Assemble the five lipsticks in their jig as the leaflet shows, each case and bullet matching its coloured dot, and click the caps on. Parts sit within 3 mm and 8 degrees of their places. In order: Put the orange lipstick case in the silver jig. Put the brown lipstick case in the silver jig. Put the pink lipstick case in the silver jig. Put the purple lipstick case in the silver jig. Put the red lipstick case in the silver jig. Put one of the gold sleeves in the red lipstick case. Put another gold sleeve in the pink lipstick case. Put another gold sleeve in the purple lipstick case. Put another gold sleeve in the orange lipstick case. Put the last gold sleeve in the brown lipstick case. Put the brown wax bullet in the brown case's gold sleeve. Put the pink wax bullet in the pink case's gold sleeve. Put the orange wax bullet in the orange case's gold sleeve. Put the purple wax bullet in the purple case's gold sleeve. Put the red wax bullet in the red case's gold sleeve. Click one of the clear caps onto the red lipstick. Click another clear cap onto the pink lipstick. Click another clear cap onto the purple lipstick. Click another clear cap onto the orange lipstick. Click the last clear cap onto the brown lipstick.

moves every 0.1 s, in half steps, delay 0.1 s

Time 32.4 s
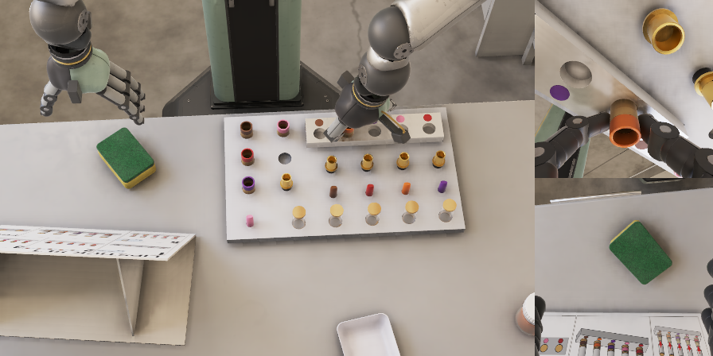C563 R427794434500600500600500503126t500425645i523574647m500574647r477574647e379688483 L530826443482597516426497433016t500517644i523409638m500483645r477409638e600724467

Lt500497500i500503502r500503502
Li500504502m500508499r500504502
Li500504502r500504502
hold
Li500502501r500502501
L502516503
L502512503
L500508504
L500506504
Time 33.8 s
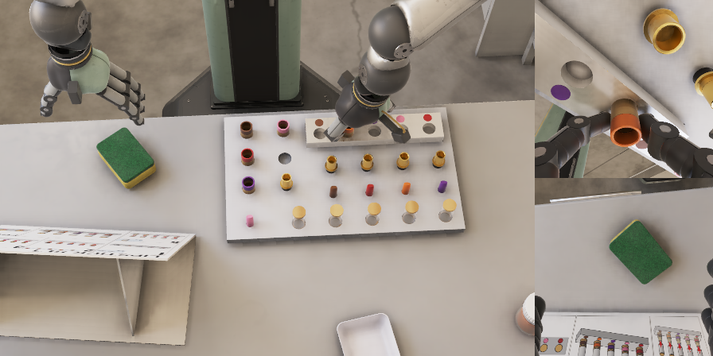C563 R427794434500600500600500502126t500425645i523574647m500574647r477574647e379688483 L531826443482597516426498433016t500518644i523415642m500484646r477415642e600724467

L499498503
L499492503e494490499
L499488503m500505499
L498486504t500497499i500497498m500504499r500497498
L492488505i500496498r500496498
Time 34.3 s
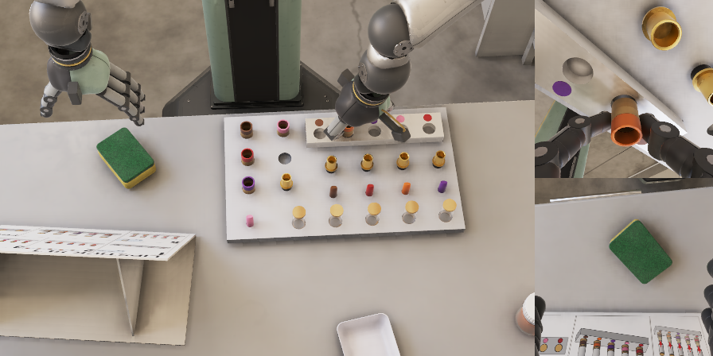C563 R427794434500600500600500502126t500425645i523574647m500574647r477574647e379688483 L530824443482597516426498433016t500518645i523415642m500484646r477415642e600722468

L484492505i500495497r500495497
L480498506
L478502507
L482504505
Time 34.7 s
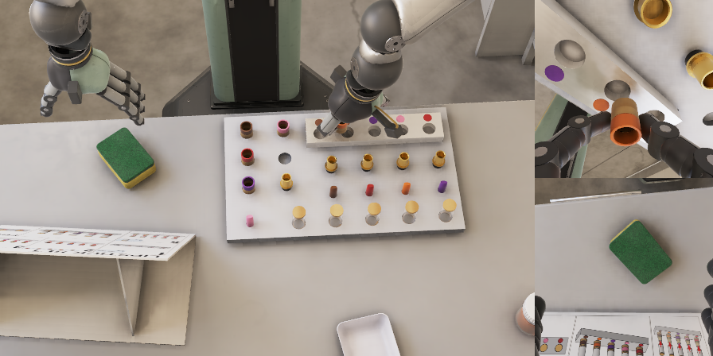C563 R427794434500600500600500502126t500425645i523574647m500574647r477574647e379688483 L526823444482597516426498433016t500518645i523411639m500484646r477411639e598722466

L486504504
L493506504
L499506503
hold
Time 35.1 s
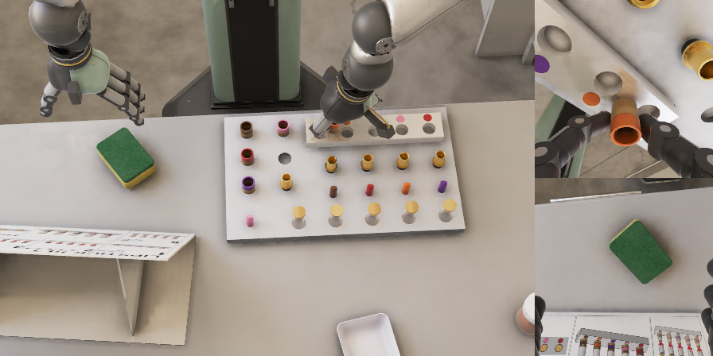C563 R427794434500600500600500503126t500425645i523574647m500574647r477574647e379688483 L524825444482597517426498433016t500518645i523410639m500484646r477410639e597722464

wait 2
L501500502t500499499m500502499
L501502502t500499500m500501500
Lt500501500m500499500
L499498503t500501500
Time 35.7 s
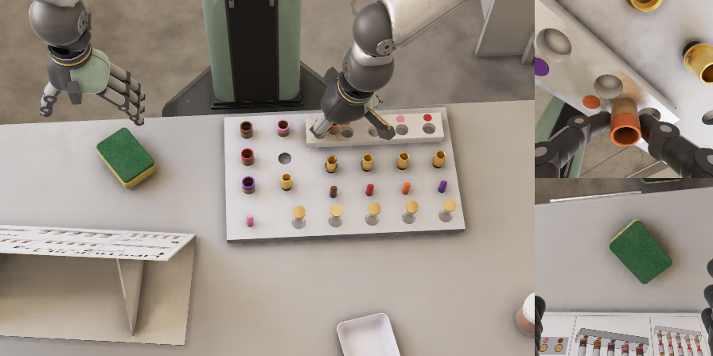C563 R427794434500600500600500503126t500425645i523574647m500574647r477574647e379688483 L525825444482597516426498433017t500519645i523410639m500484647r477410639e597723464

L499490503t500502500m500499500
L499480503t500502500m500499500
L499464503500500496500t500505500i500499499m500495500r500499499
L499448503497500492500t500506500i500493495m500493500r500493495
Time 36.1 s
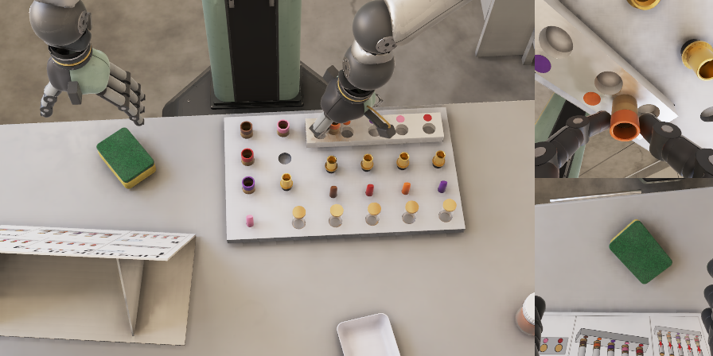C563 R427794434500600500600500502126t500425645i523574647m500574647r477574647e379688483 L525823444483597516426498433020t500520645i523410639m500482647r477410639e597720465

L498432501495500492500i500490493m500493500r500490493
L498424501494502490500t500504500i500491493r500491493e480446510
L500428500494502487500i500493495m500498500r500493495
L500440500494500487500
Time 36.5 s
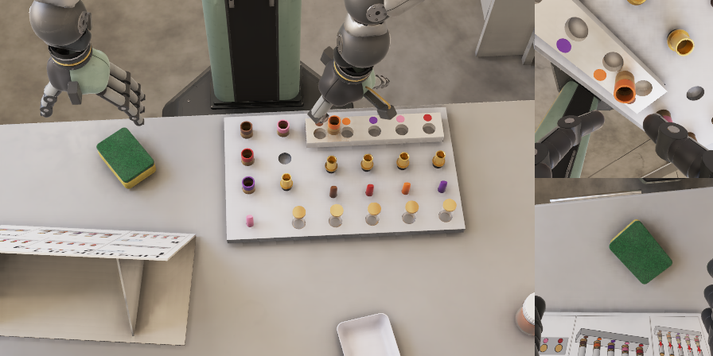C563 R427794434500600500600500502126t500425645i523574647m500574647r477574647e379688483 L525808444490599512425501433033t500526645i523401632m500475647r477401632e594710468

L499464498495500492500i500497497r500497497
L500490500496500493500
L503522501497500492500
L503548501496500490500
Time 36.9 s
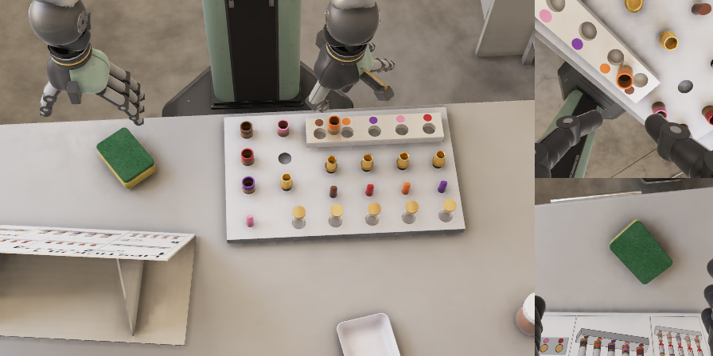C563 R427794434500600500600500502126t500425645i523574647m500574647r477574647e379688483 L524802443496600509426503433034t500527645i523399630m500475647r477399630e591706468

L499558503495500492500
L498554504495500492500
L500542504
L500528504498500497500e487512487
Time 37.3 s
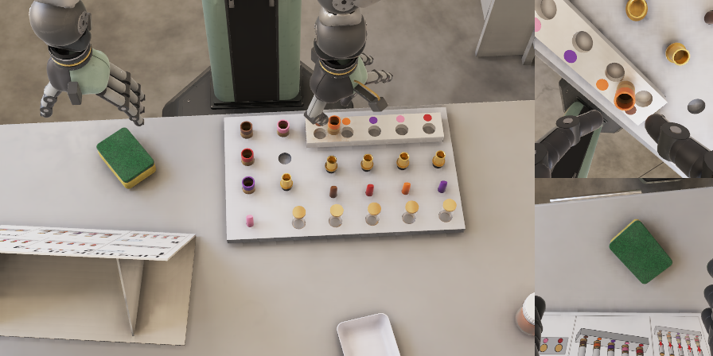C563 R427794434500600500600500503126t500425645i523574647m500574647r477574647e379688483 L525814443503600506426506433034t500527645i523398629m500475647r477398629e586712461

L502514503e491502494
hold
hold
hold
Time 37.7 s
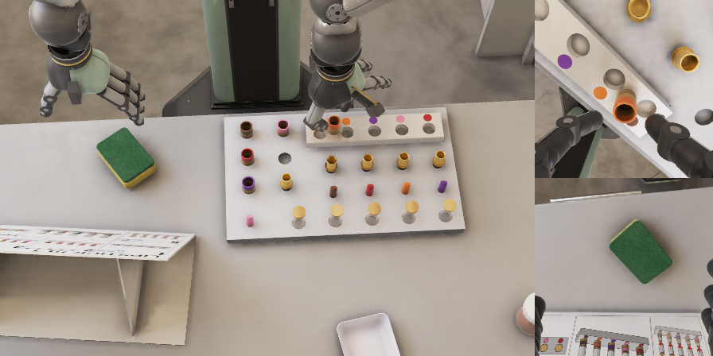C563 R427794434500600500600500502126t500425645i523574647m500574647r477574647e379688483 L525817443504600505426506433034t500527645i523398629m500475647r477398629e585712461

hold
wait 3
L501512502497500499500t500497500m500504500
L502524503496500500500t500495500m500505500
L500526504m500505500
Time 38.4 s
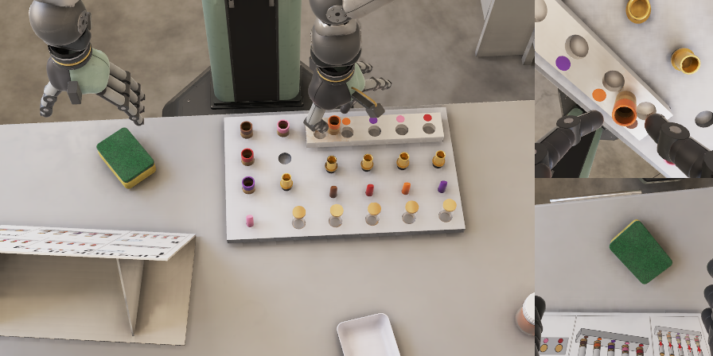C563 R427794434500600500600500503126t500425645i523574647m500574647r477574647e379688483 L525820443504600504426505433030t500525645i523398629m500478647r477398629e585713460

L499520503t500495500m500505500
Lt500495500m500505500
Lt500498500m500501500
Lt500497499i500501501m500506498r500501501
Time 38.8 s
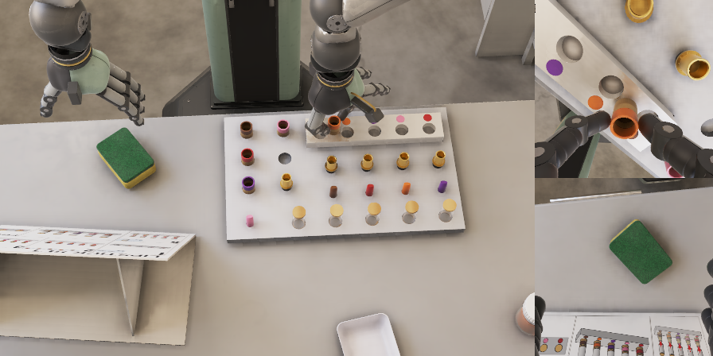C563 R427794434500600500600500503126t500425645i523574647m500574647r477574647e379688483 L525822444504600503426505433020t500520645i523398629m500482647r477398629e584715459

Lt500495498i500503503m500508497r500503503
L503492501i500505504r500505504
L506484501i500506505r500506505
L516484499t500496499i500506505r500506505
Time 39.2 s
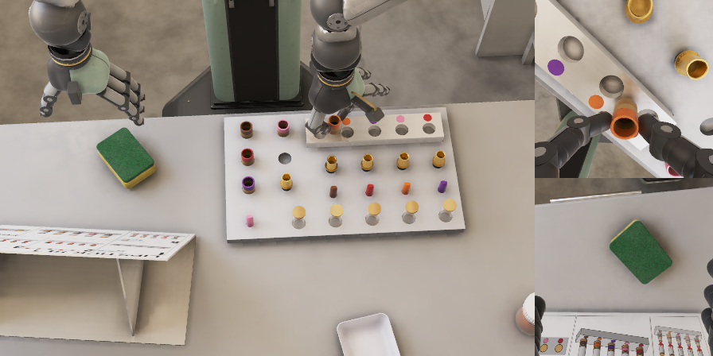C563 R427794434500600500600500503126t500425645i523574647m500574647r477574647e379688483 L525821443504600503426505433018t500519644i523401632m500484646r477401632e585715460

L528488496i500506504r500506504
L528500496i500507505r500507505
L522510501i500507504r500507504
L513510501
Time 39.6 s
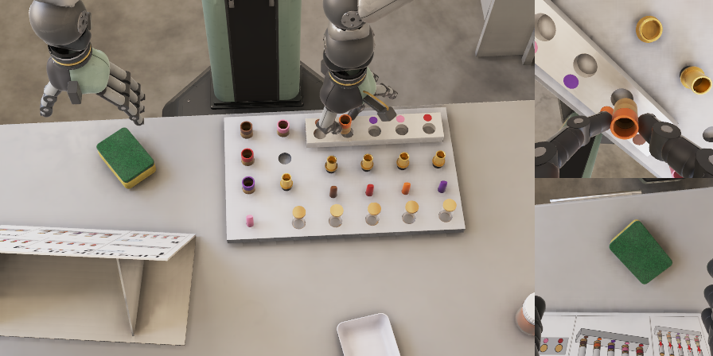C563 R427794434500600500600500503126t500425645i523574647m500574647r477574647e379688483 L531821442504600503426505433018t500519644i523409638m500484646r477409638e589715462

L504506500i500505503r500505503
hold
hold
L499498503i500502502r500502502
